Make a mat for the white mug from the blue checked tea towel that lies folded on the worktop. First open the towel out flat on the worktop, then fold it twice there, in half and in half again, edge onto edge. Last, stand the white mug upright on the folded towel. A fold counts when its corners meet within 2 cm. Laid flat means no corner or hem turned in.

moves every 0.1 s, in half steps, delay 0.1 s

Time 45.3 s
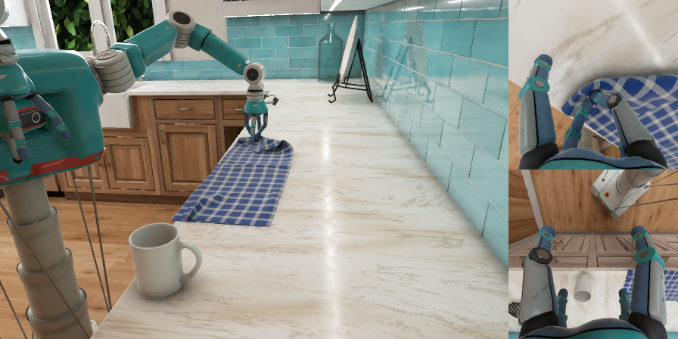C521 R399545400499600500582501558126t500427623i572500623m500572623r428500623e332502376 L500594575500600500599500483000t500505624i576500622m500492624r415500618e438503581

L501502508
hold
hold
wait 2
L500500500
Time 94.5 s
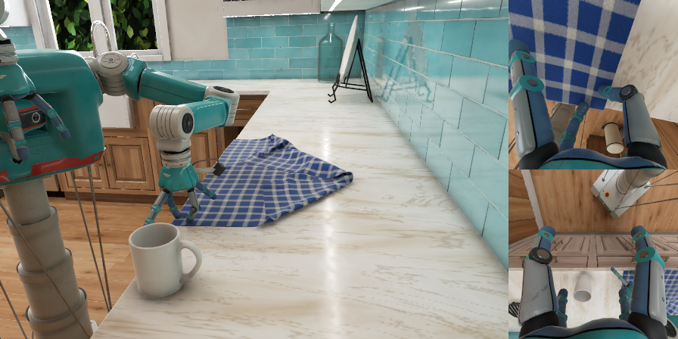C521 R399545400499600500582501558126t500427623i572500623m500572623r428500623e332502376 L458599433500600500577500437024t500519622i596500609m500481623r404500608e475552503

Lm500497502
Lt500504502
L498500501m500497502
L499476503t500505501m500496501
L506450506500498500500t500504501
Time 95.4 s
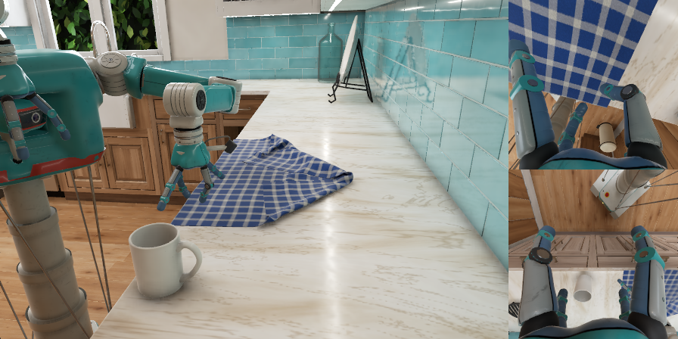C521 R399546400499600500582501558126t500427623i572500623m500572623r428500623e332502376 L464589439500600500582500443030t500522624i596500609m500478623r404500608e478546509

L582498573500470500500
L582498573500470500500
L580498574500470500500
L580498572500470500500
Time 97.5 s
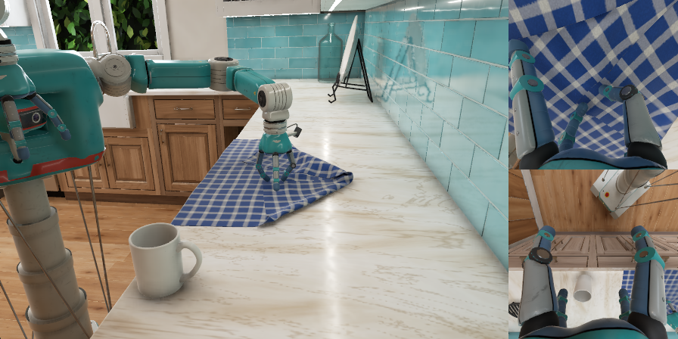C521 R399546400499600500582501558126t500427623i572500623m500572623r428500623e332502376 L512598480500600501600500497027t500520623i596500609m500479623r404500608e475536543

L499510503
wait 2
Lt500497500m500503500
Lt500496500m500504500
hold
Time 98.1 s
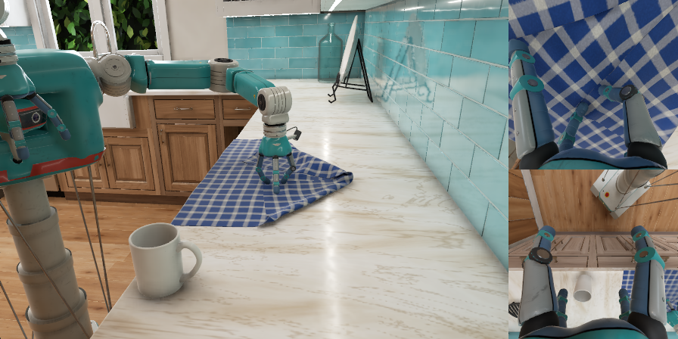C521 R399546400499600500582501558126t500427623i572500623m500572623r428500623e332502376 L512599480501600500600499497026t500519623i596500609m500480623r404500608e475537543

Lt500496500m500504500
Lt500496500m500504500
Lt500496500m500504500
Lt500496500m500504500
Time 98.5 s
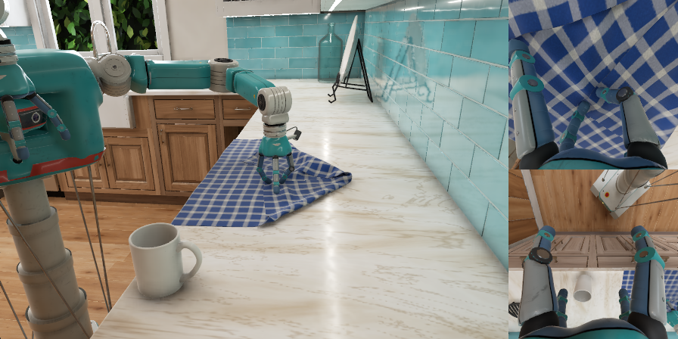C521 R399546400499600500582501558126t500427623i572500623m500572623r428500623e332502376 L512599480501600500600499497017t500514623i596500609m500484623r404500608e475537543

Lt500496500m500504500
Lt500496500m500505500
Lt500495500m500505500
Lt500495500m500501500
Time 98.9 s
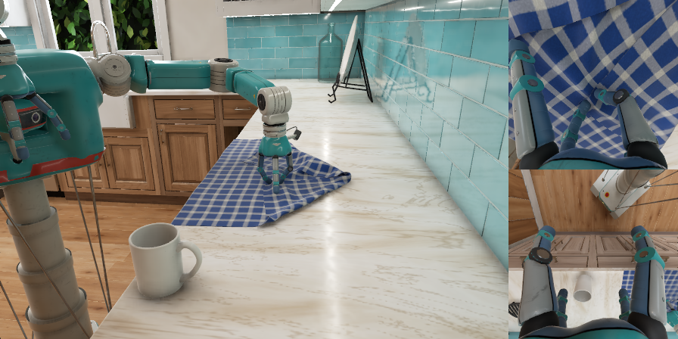C521 R399545400499600500582501558126t500427623i572500623m500572623r428500623e332502376 L512599480501600500600499497012t500511623i596500609m500486623r404500608e475537543

Lt500494500
Lt500494497m500510496r501500501
Lt500486491i498500502m500523487r504500503
Lt500479484i495500504m500533477r505500504
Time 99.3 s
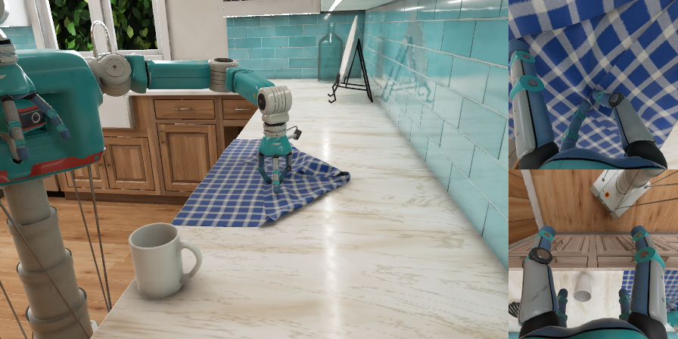C521 R399546400499600500582501558126t500427623i572500623m500572623r428500623e332502376 L512599480501600500600499497007t500507624i596500609m500487624r404500608e475537543

Lt500480484i493500506m500530476r505500504
Lm500529477r505500504
Li495500504r505500504
Lt500480485i495500504r506500504
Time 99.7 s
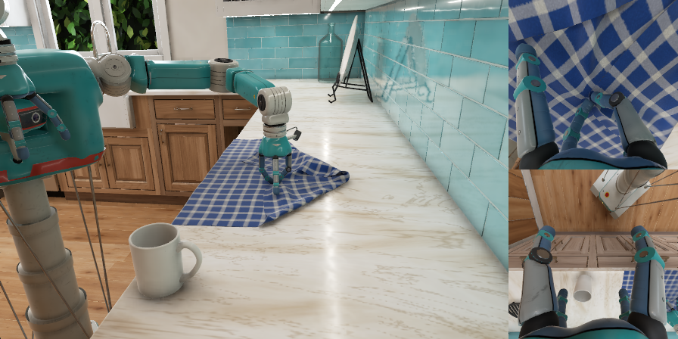C521 R399545400499600500582501558126t500427623i572500623m500572623r428500623e332502376 L512599481501600501600499497000t500505622i590500614m500492621r409500613e475537543

Lr506500504
Li497500502r506500504
Lr506500503
Lr506500503
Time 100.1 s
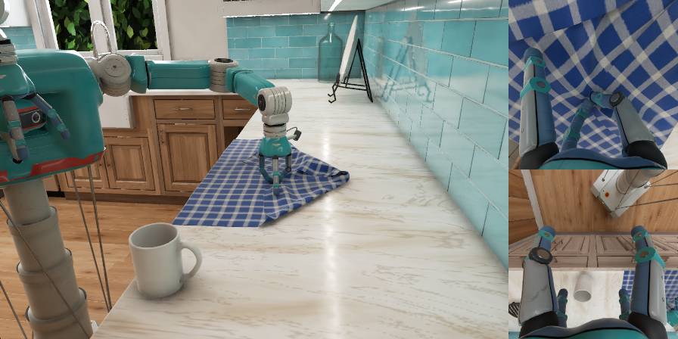C521 R399545400499600500582501558126t500427623i572500623m500572623r428500623e332502376 L512599481501600500600499497000t500505622i586500617m500492621r416500617e475537543

L500492500i499500501r506500503
L500476500r505500502
L503460497r504500502
L508452491
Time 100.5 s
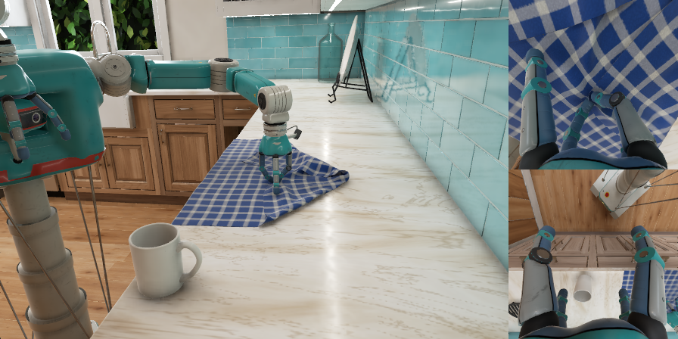C521 R399546400499600500582501558126t500427623i572500623m500572623r428500623e332502376 L512597480500600501600500497000t500505622i585500618m500493621r423500621e475536542

L510452486i501500500
L512458485
L509472490
L503488497i499500500
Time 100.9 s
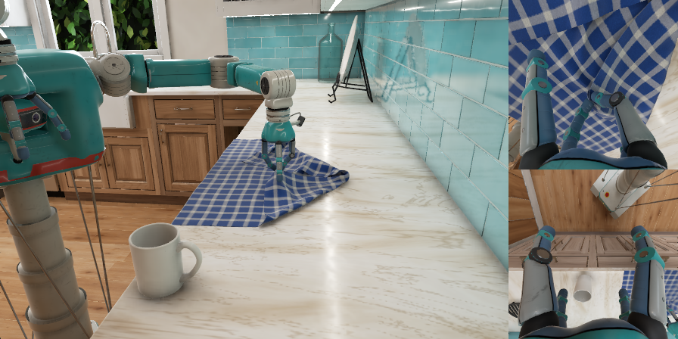C521 R399546400499600500582501558126t500427623i572500623m500572623r428500623e332502376 L514588478500600500600500497000t500505622i584500618m500493621r425500622e476534540

Li498500501
Li497500502
Li496500502
hold
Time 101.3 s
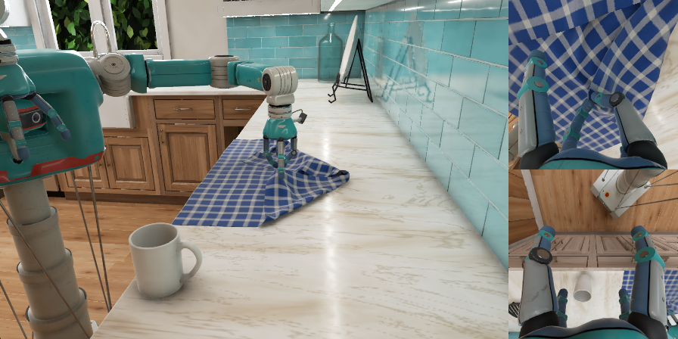C521 R399546400499600500582501558126t500427623i572500623m500572623r428500623e332502376 L515587477500600501600500497000t500505622i582500619m500493621r425500622e477534539

Li499500501
Li498500501
Li499500500
Li502500499
Li500500499
Li499500500
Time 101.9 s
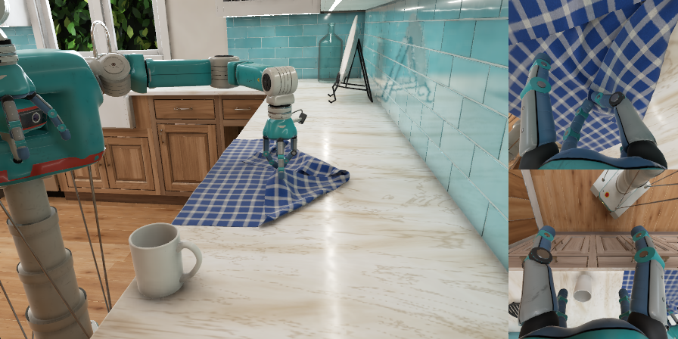C521 R399546400499600500582501558126t500427623i572500623m500572623r428500623e332502376 L515587477500600501600500497000t500505622i578500621m500493621r425500622e477534539

Li500500499
Li497500501
hold
hold
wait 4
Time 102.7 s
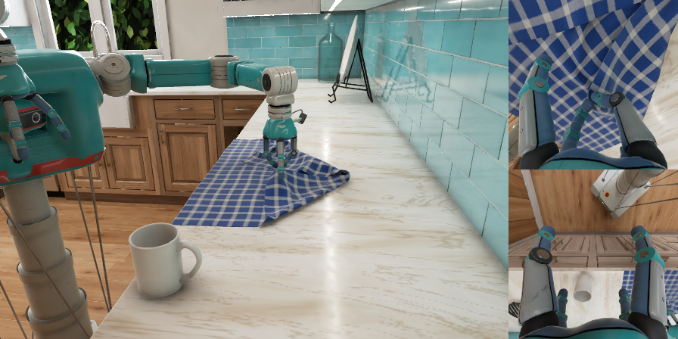C521 R399546400499600500582501558126t500427623i572500623m500572623r428500623e332502376 L515587477500600501600500497000t500505622i576500622m500493621r425500622e477534539

hold
hold
hold
hold
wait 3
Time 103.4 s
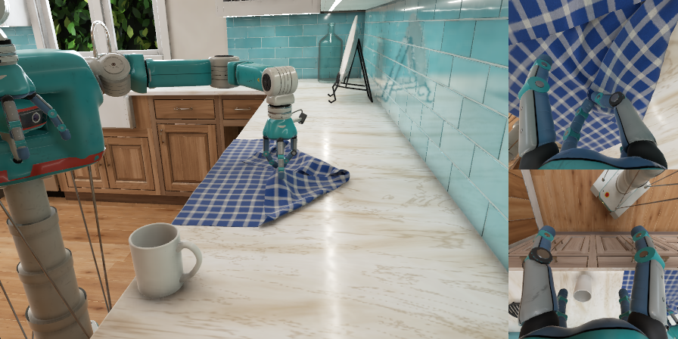C521 R399546400499600500582501558126t500427623i572500623m500572623r428500623e332502376 L515587477500600501600500497000t500505622i576500622m500493621r425500622e477534539

hold
hold
hold
hold
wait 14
